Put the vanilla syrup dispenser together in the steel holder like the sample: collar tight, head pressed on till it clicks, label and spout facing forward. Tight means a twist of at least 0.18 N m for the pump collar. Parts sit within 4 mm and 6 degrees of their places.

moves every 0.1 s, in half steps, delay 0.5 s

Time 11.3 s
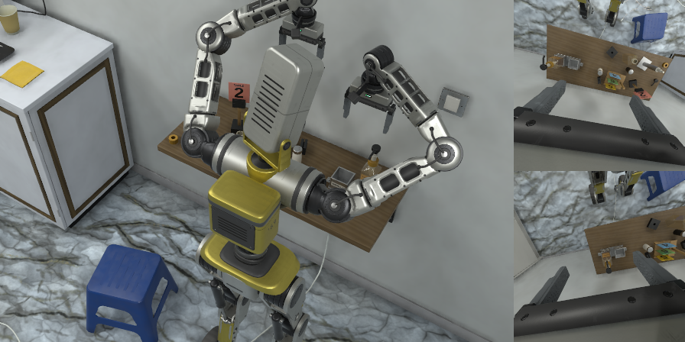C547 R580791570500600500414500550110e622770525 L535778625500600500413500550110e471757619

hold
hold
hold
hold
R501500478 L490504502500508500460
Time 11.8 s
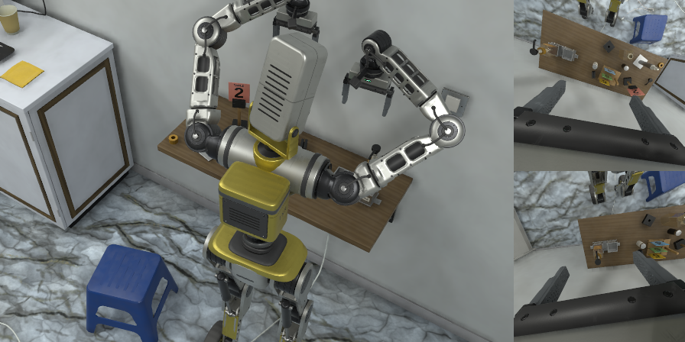C547 R581791581500600500411500545110e625770536 L532778634500600500410500544110e470757623

R501500455e508502465 L478514504500514500460e470500503
R501500440e507500448 L462542504500520500460e446508507
R498500435e506500442 L452572505500524500484e429526522
R500498447e504500452 L448590507500524500500e425540528
R500498467e501500469 L448594507500524500500e429546527
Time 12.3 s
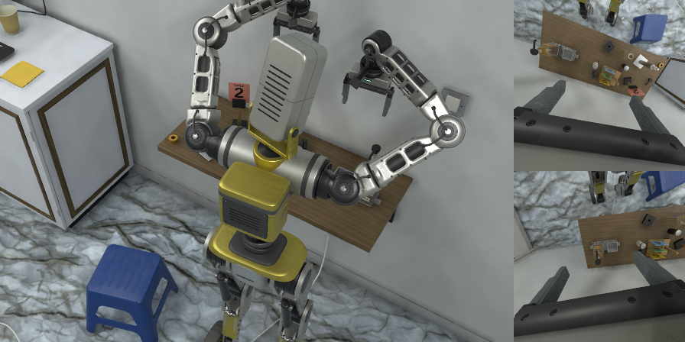C547 R581791579500600500411500545110e626770534 L532779634500600500411500546099e469757623

R501500484e500500485 L451594508498522501500e436550523
R499500494 L451596508498520501500e440552519
L452596507500520500500e441552514
L452596505500520500500e445554510
L453596504500518500500e447554505
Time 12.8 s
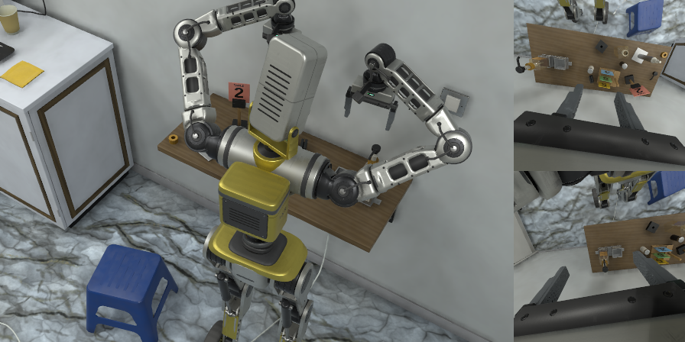C547 R581791565500600500411500545110e627771521 L519798635500600500423500564054e451765628

L454598506500518500500e450554501
L457598507500520500500e454560501
L459598506500520500500
L460598505501520502500
L464596503501518502500
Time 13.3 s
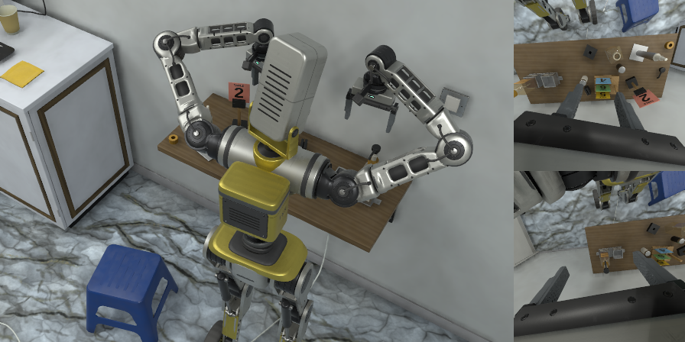C547 R581791564500600500411500545110e627770521 L507822637500600500436500576054e438777632

L470586503500516500500
L479570503500514500500
L487550501500510500500
L492532502500506500500
L496516500
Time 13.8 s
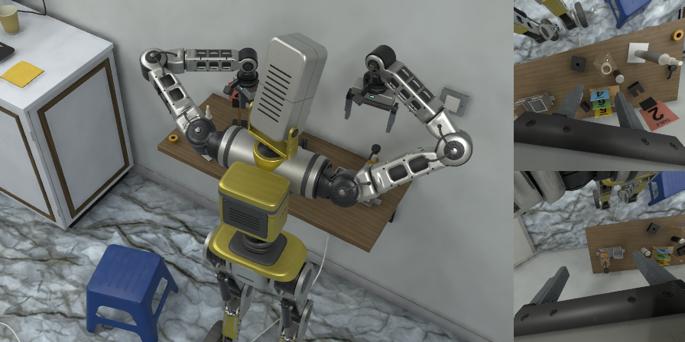C547 R581791564500600500411500545110e627770521 L495853638500600500453500588054e423796631

hold
hold
hold
L499514503
L497530504
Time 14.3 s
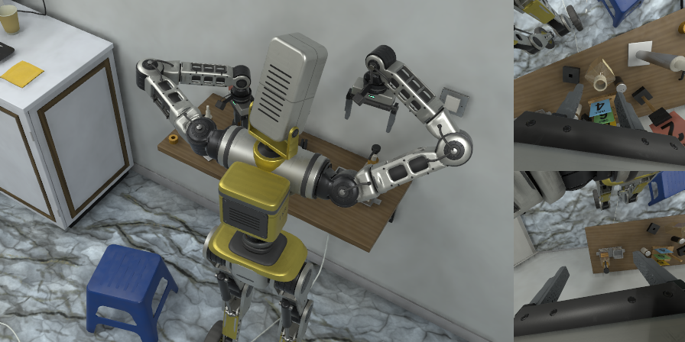C547 R581791564500600500411500545110e627770521 L491865639500600500460500592054e420801630

L496542502e506506504
L497544499
L500534500
L500524500500500500460
L500512500500500500460
L500502500500500500460
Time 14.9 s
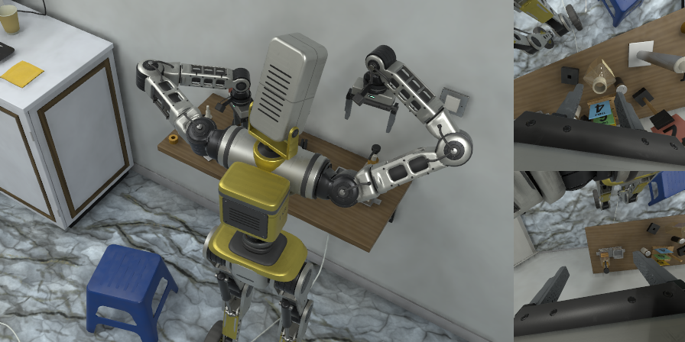C547 R581791564500600500411500545110e627770521 L491868639500600500460500592054e420802630

L500500500500500500474
hold
hold
L500480500
L502460499500498500500
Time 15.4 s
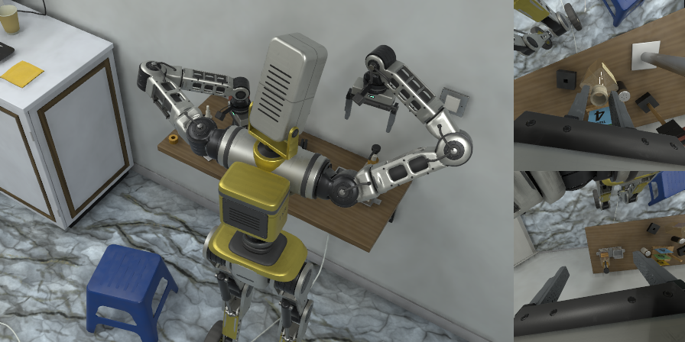C547 R581791564500600500411500545110e627770521 L491877639500600500460500592026e421804631

L516452497500492500500
L533454491500484500500
L561458485500474500500
L586462480500466500500e585462540
L600472478500464500500e598462540
L604480476500462500500e606472534
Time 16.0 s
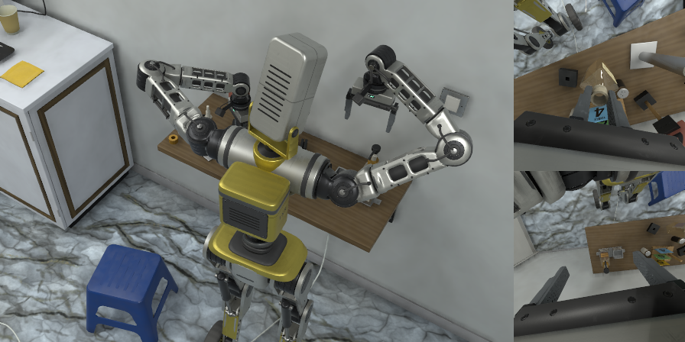C547 R581791564500600500411500545110e627770521 L492870639500600500457500590026e422802631

L605486473500462500500e611476525
L605486473501462497500e611480515
L605486475501462497500e606482506
L605486475500462500500e607488499
L605486475500464500500e605486489
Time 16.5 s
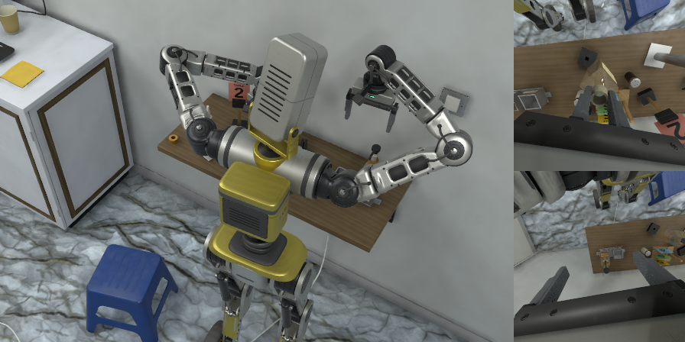C547 R581791564500600500411500545110e627770521 L515861633499600500432500573026e445793641

L605486475501464497500
R500500500 L605486475501462497500
L604488476500462500500
L602494477500462500500
L597500481502464499500e588508457
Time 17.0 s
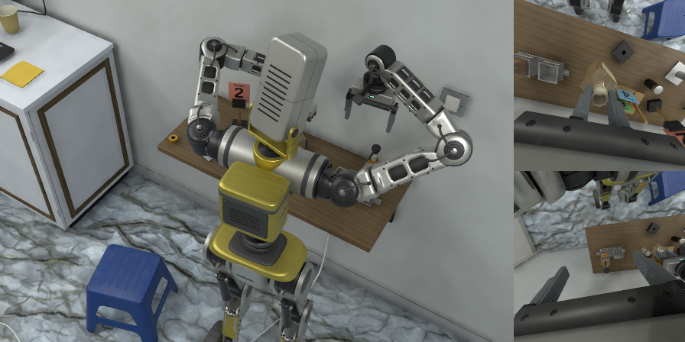C547 R581791564500600500411500545110e627770521 L541857627499600499412499547026e470789642

L581510489501468497500e574510459
L562518495501474497500
L542520500502482499500
L524518504500488500500
L511510504
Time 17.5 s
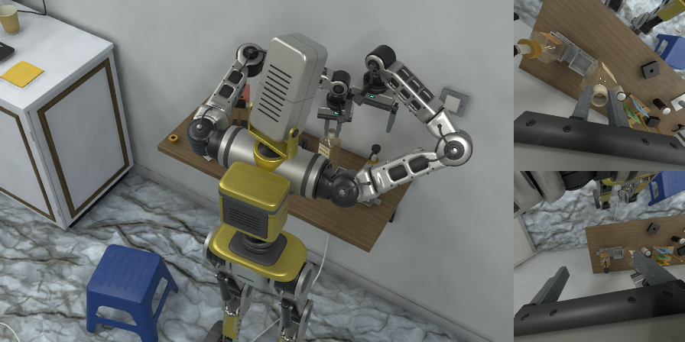C547 R581791564500600500411500545110e627770521 L573855619499600499400499510026e503790632

hold
hold
hold
L498510501502498499500
L498520501
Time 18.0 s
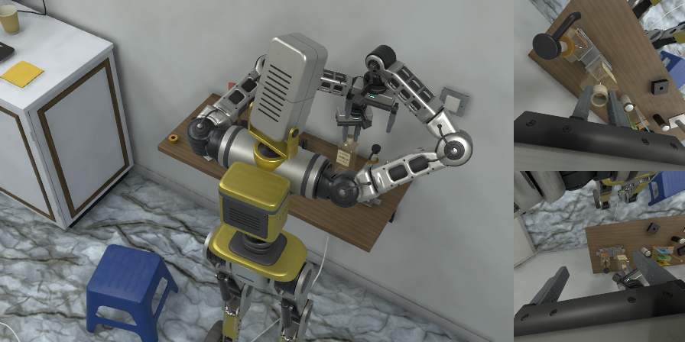C547 R581791564500600500411500545110e627770521 L583859619499600499400499494026e513794626

L498526501
L500528500
L500536500
L500542500
L500538500
L500532500
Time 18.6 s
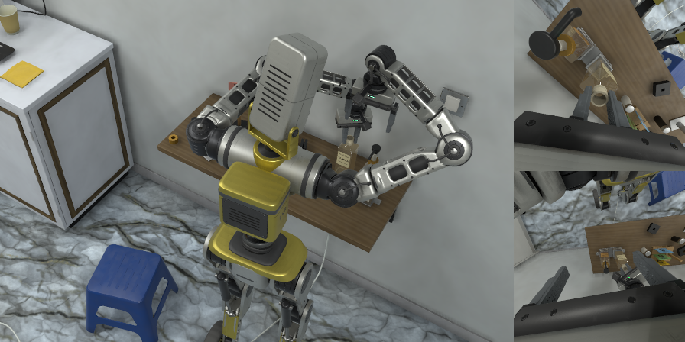C547 R581791564500600500411500545110e627770521 L583862619500600500400500493026e513796626

L500524500
L500518500
hold
L500502500
hold
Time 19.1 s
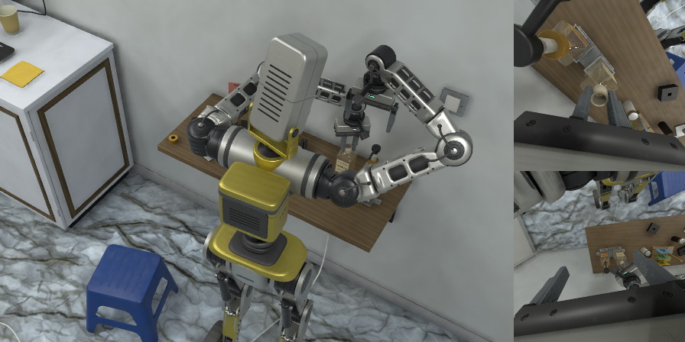C547 R581791564500600500411500545110e627770521 L583872619500600500400500493026e514801627

hold
L500502500500500500528
hold
hold
hold
L500490500e501488497
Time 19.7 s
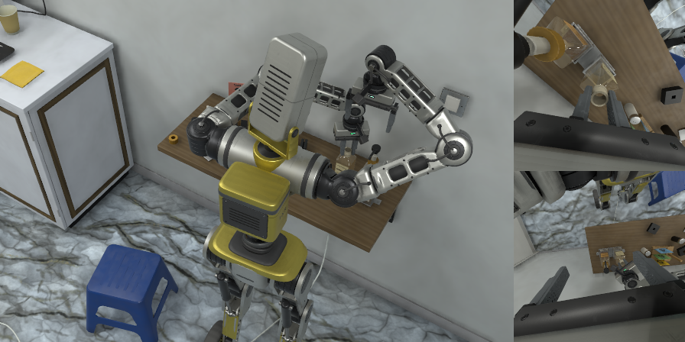C547 R581791564500600500411500545110e627770521 L583875619500600500400500493026e514803627

L500472500
L488462503498500501492
L471464509494500501500
L448468516493500499500
L425472524496500500500
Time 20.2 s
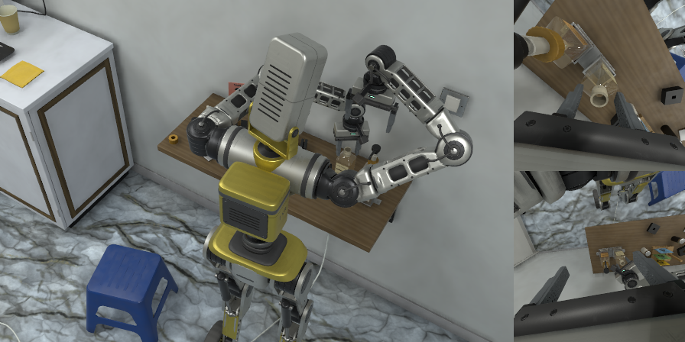C547 R581791564500600500411500545110e627771521 L583875619500600500400500493054e514802627

L411474531e414470542
L404478531498502501500e409468536
L402480532500502500500e405470529
L403484534503500501500
L401486535504500503500
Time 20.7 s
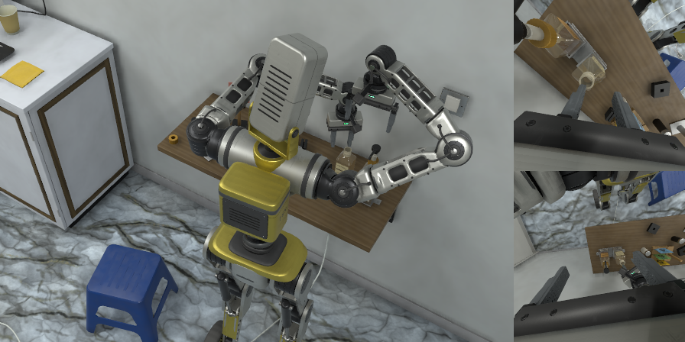C547 R581791564500600500411500545110e627771521 L572866622500600496400500493046e502796634

L401486535504500503500
L401486535505500502500
L403486534505500502500e405490496
L403486534505500502500e402492488
L403488534505500502500e402502484
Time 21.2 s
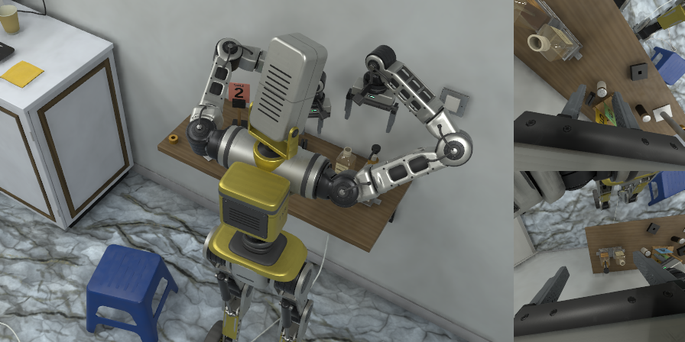C547 R581791564500600500411500545110e627771521 L546860631500600498400500494046e476789641

L402488532505500502500e401506478
L403486534505500502500e402510470
L403486534505498502500e406516464
L403488534505500502500e411524460
L403490534505500502500e415530456
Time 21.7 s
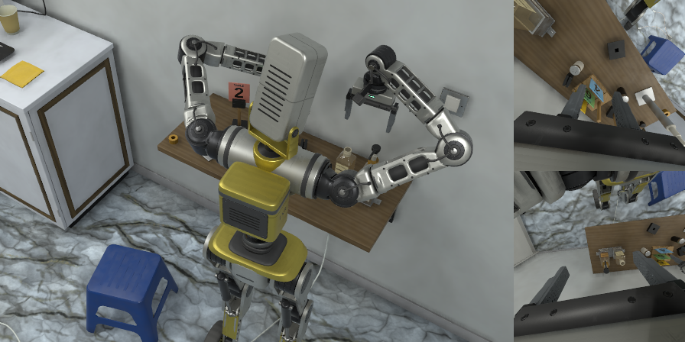C547 R581791564500600500411500545110e627771521 L519856641500600503400500494046e448788640

L401492535507500501500e419534449
L403494534509500500500e426538446
L406498535510500502500
L413502532510500502500
L427508527510500502500
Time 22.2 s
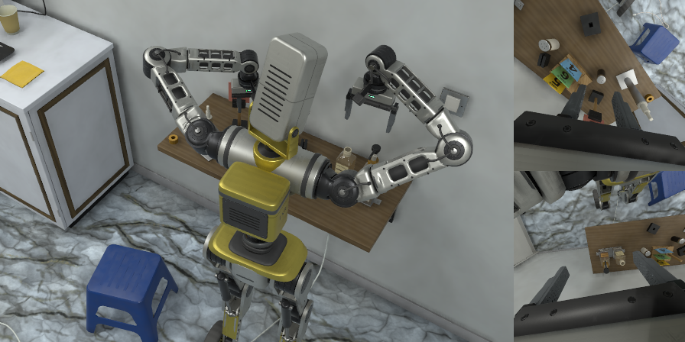C547 R581791564500600500411500545110e627771521 L492853650500600508400500494046e422793629

L444510522510500502500
L465512514508500503500
L482510508505498502500
hold
hold
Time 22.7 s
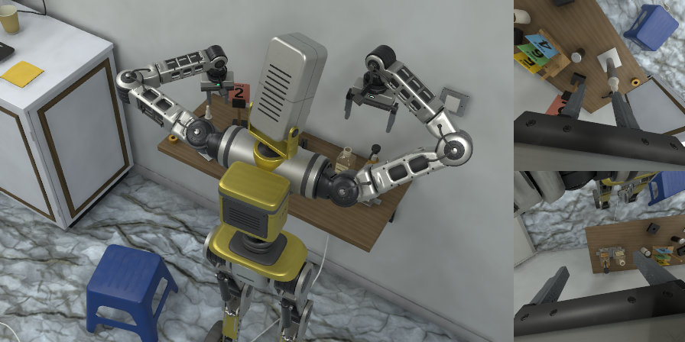C547 R581791564500600500411500545110e627770521 L468853659500599517400501494046e405805615

hold
L498518501
L496540502
L496554502
L498558501
L500548500
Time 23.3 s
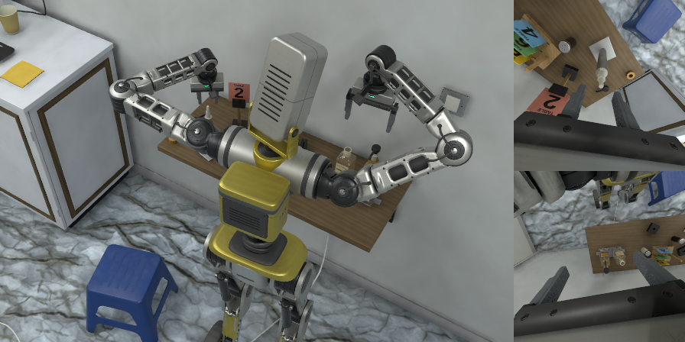C547 R581791564500600500411500545110e627770521 L462855661499598521400500493046e402808612

L500530500500500500460
L500514500500502500460
L500504500500502500460
L500500500500500500500
hold
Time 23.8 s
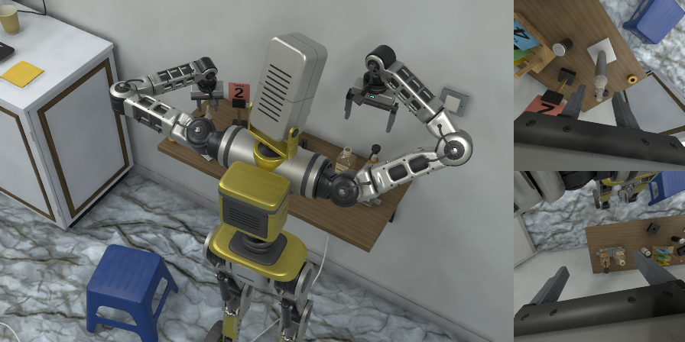C547 R581791564500600500411500545110e627770521 L462867661498598520400500493046e402809611

hold
L500480500
L500456500
L500430500
L500410500
L500398500
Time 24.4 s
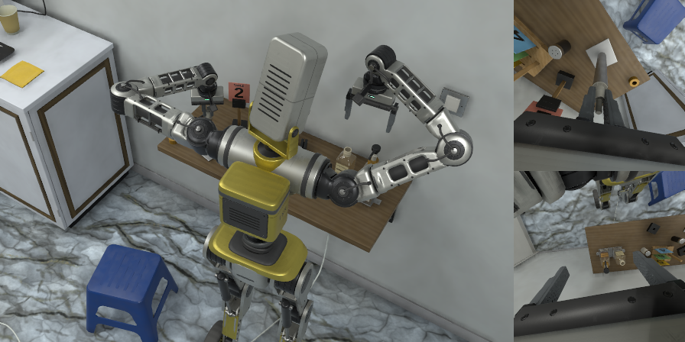C547 R581791564500600500411500545110e627770521 L462870662498598521400500494014e402810612

L500396500
L502400499
L503410501
L508430498e516468515
L519448493500502500500e515468513
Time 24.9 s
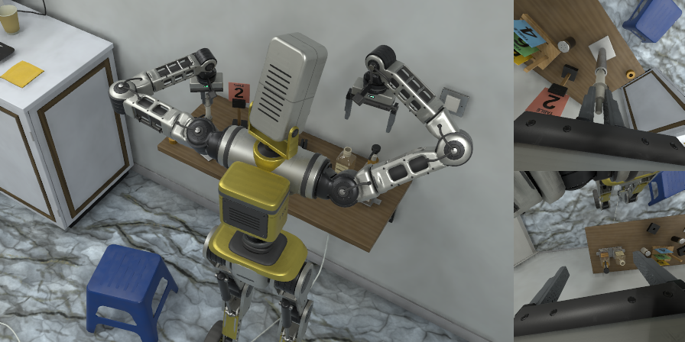C547 R581791564500600500411500545110e627770521 L462849662499598521400500494014e403807612

L546462485500506500500e523464520
L575474476500508500500e536454530
L592482470500506500500
L599486467500506500500
L601490466500506500500
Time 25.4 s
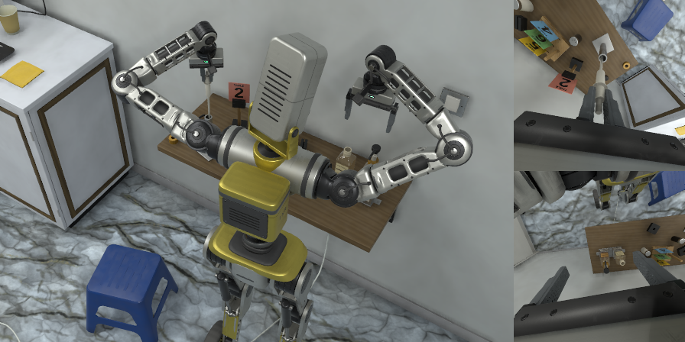C547 R581791564500600500411500545110e627770521 L464827661499598521400500495014e406800616

L601492466499504498500e570446531
L601494466499504498500
L601494466499504498500
L601496466499504498500
L601496466502504499500
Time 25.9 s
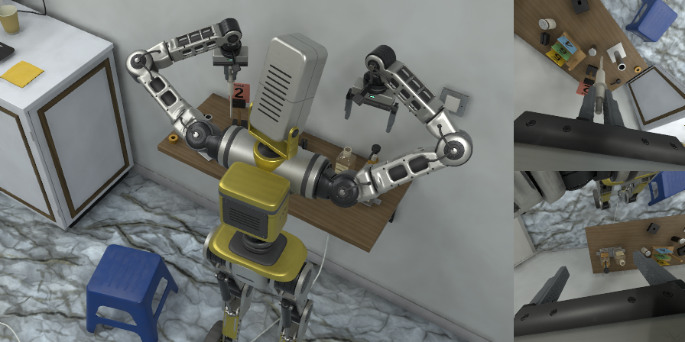C547 R581791564500600500411500545110e627770521 L488822652499598521400499501014e421786626

L601496466502504499500e595464509
L601498466499504498500e596468502
L601496466499504498500
L601496466
L601496466499504498500
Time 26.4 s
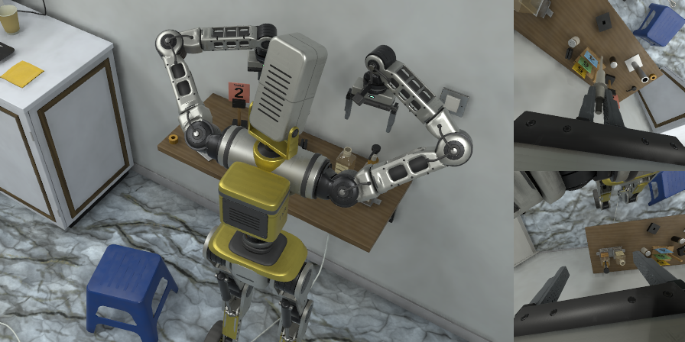C547 R581791564500600500411500545110e627770521 L516821643500598521400499504014e445774633

L601498466
L601500466e600494473
L601502466502502499500e599498465
L599504467502500499500e597506462
L596508469
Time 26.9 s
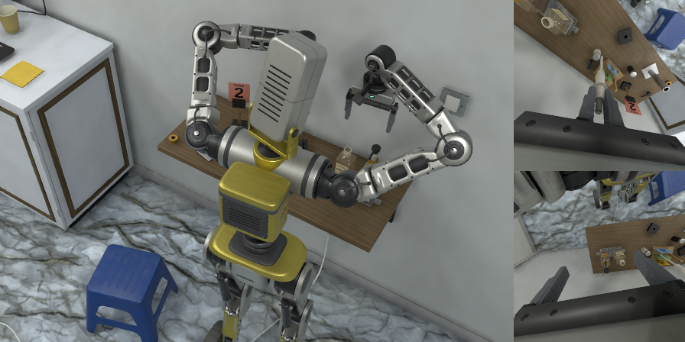C547 R581791564500600500411500545110e627770521 L545820633501598520400499508014e473768632

L582512473502496499500
L565516479502494499500
L545514488501492497500
L526512494499494498500
L512508497
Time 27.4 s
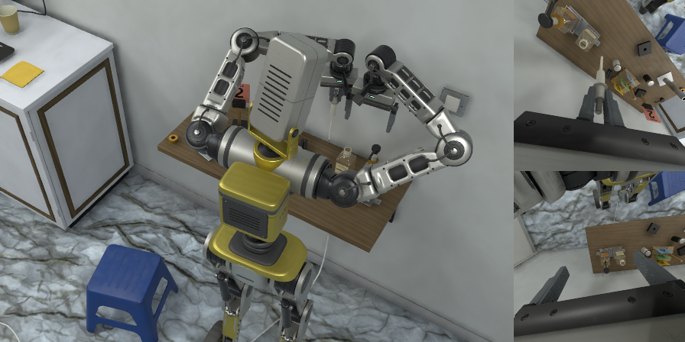C547 R581791564500600500411500545110e627770521 L572821623501598520400499508014e500769622

hold
hold
hold
L499514503500498500500
L499534503
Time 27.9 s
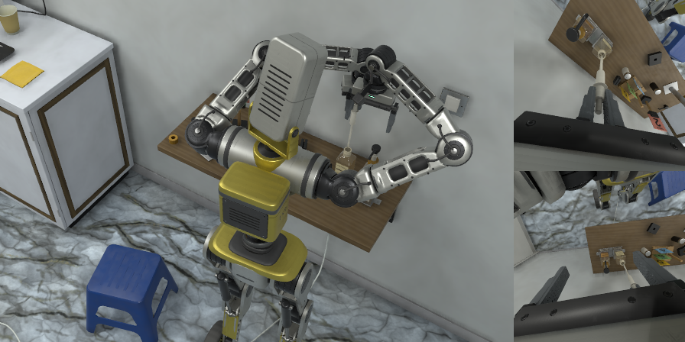C547 R581791564500600500411500545110e627770521 L583824620500598520400500503014e512774616

L499556503e502514510
L498572501
L500584500
L500588500
L500578500
L499566498e509524505
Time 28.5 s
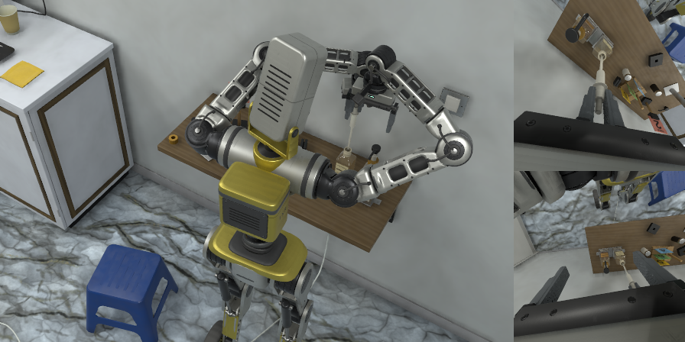C547 R581791564500600500411500545110e627770521 L583829620500598520400500502014e512776617

L499562498
L500560500
L500554500
L500546500
L500534500
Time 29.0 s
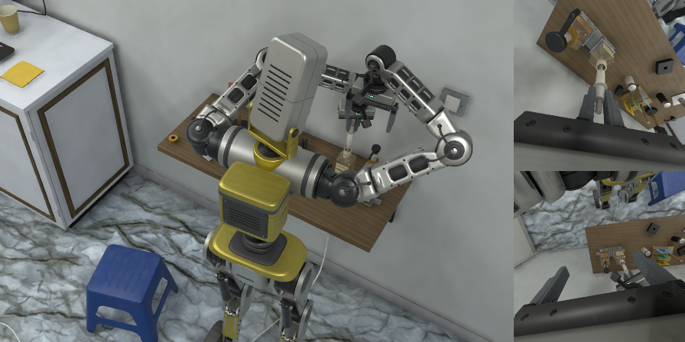C547 R581791564500600500411500545110e627771521 L583851620500598520400500502014e514785621

L500522500
L500510500
hold
hold
L500500500501500502532
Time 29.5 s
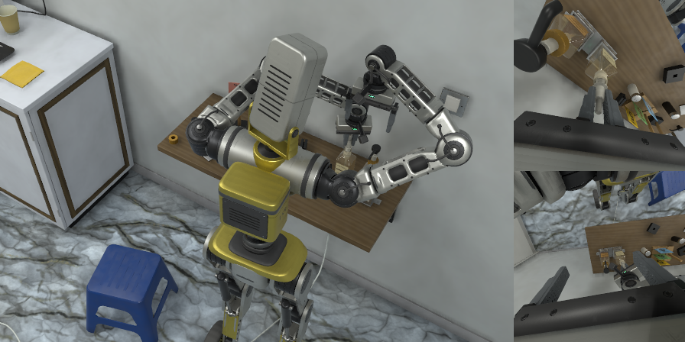C547 R581791564500600500411500545110e627771521 L583866620500598520400500502014e516792622

hold
hold
hold
L500490500
L500470500
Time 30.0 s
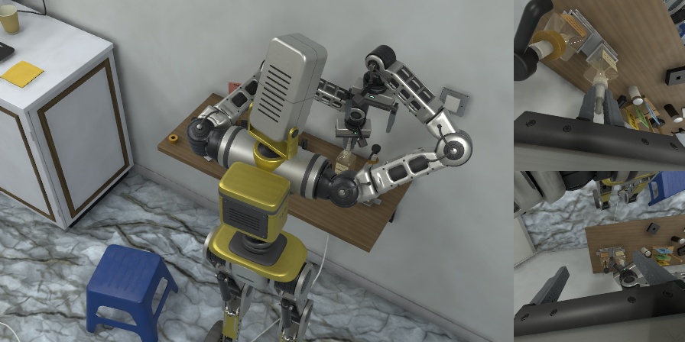C547 R581791564500600500411500545110e627771521 L583868620500598520400500502014e516792622

L500452500e492472497
L500442500e490464493
L487442506497498499511
L464450517496494500500
L437462530496492500500
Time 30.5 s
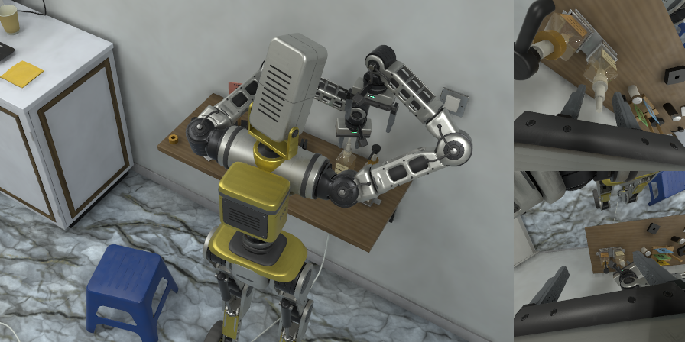C547 R581791564500600500411500545110e627771521 L583866620499598520400499502046e516792622

L416474537497490499500
L406486544500492500500e414470538
L402494546503494501500
L402500546504494503500
L402506546505494502500
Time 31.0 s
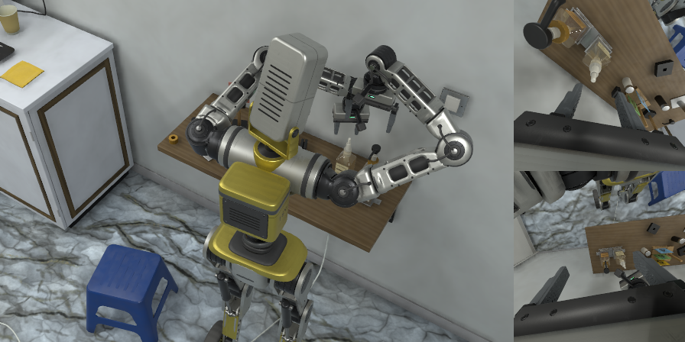C547 R581791564500600500411500545110e627770521 L576851623499598518400500498057e506782626

L402508546507496501500e408490516
L400508546507496501500e409492509
L402508546505496502500e409498507
L402510546505496502500e409506503
L402512546508496503500e408510497
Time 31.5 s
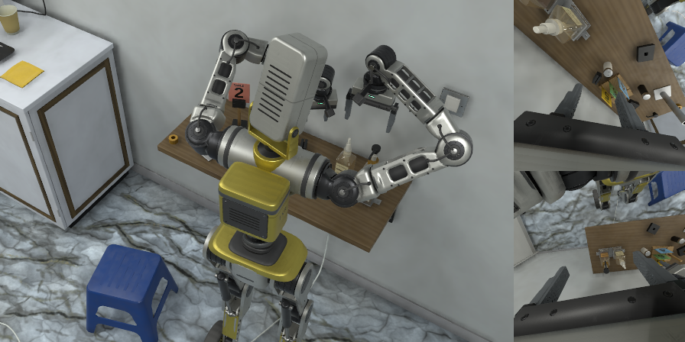C547 R581791564500600500411500545110e627771521 L549850636498598521400500492057e481777635

L402510546508496503500e408514492
L402508546507494501500e407518486
L402512546505496502500e405536485
L403514543505496502500e404556483
L402518541e405564476
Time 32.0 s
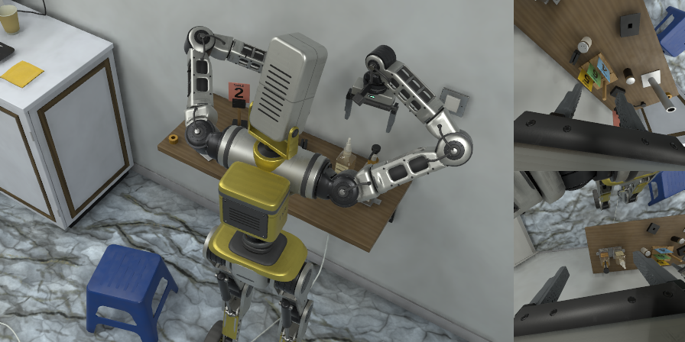C547 R581791564500600500411500545110e627771521 L522852649497596527401500489057e455777637

L403524538503498501500e411560466
L404530536e420562460
L405536533498498501500e429562456
L406542530496500500500
L409548527494502501500
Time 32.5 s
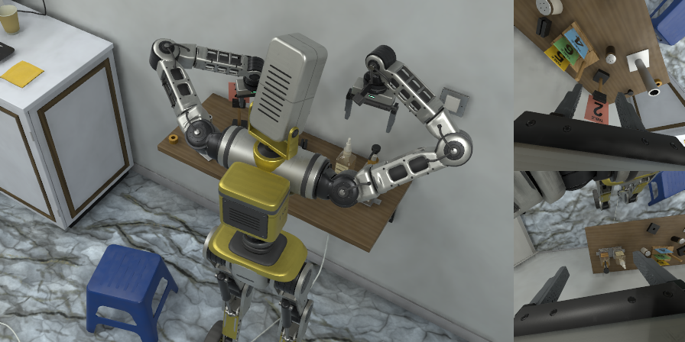C547 R581791564500600500411500545110e627770521 L495856661496595532401500485057e428789632

L411552522493502499500
L414558518490502498500
L416564515487502500500
L421570510484504499500
L424572507484506499500
